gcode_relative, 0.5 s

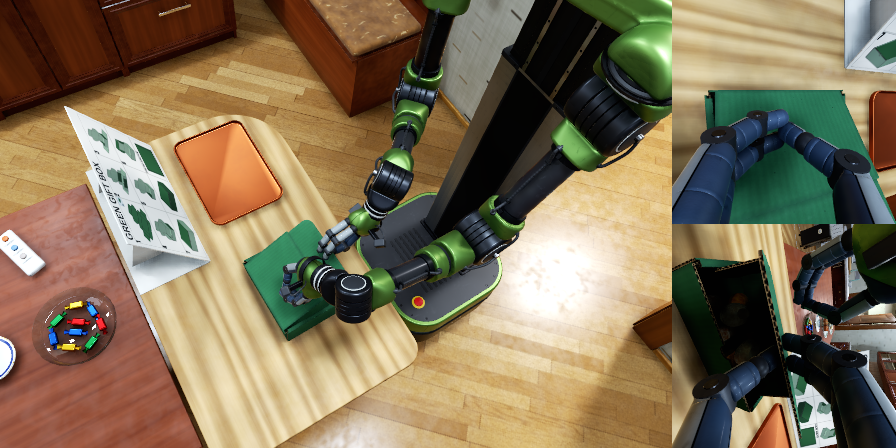R 525 36 176, 91 5 -42, 42 -9 90, 0, tips 0 -8 144, 12 5 146, -12 7 147. L 648 65 165, 36 -33 -87, -13 -94 31, 0, tips 0 4 143, 12 -5 146, -12 -6 145. Base. Camera 848 448 1319, -30 -36 -88, -85 53 7

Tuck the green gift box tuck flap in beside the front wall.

T2 G91 G1 X60.7 Y5.5 Z-42.6 A1.6 B0.4 C0.6 S40.1
T2 M100 (thumb) 0.0 15.0 0.3
T2 M100 (index) 0.0 -14.8 0.0
T2 M100 (middle) 0.0 -14.8 0.1
